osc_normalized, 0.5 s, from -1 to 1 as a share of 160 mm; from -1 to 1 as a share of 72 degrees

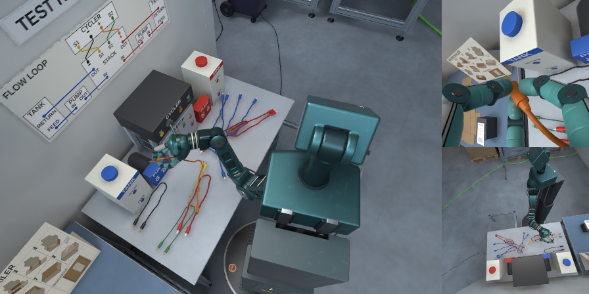R 132 505 1177, -35 76 -54, 23 -49 -84, 10, tips 0 -12 150, 11 7 150, -12 7 151. Base. Camera -247 103 2055, 47 18 -86, 25 -97 -6

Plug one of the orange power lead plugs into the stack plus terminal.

[0.106, 0.223, 0.328, -0.007, -0.004, -0.046, 0.87, 0.000, 0.000, 0.000, 0.000, 0.000, 0.000, 0.000, 0.000, 0.000, 0.000, 0.000, 0.000]
